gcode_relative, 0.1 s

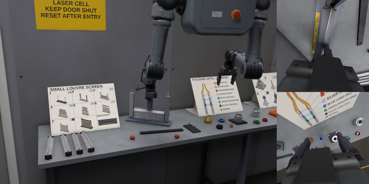R 365 -322 267, 28 -6 -96, -6 -100 4, 94. L 372 218 102, 0 0 -100, -89 46 0, 14. Base. Camera -1164 619 643, 95 -20 -26, -20 -98 2

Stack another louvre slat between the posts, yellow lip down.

T2 G91 G1 X0.0 Y0.0 Z0.0 A0.0 B0.0 C0.0 S24.8
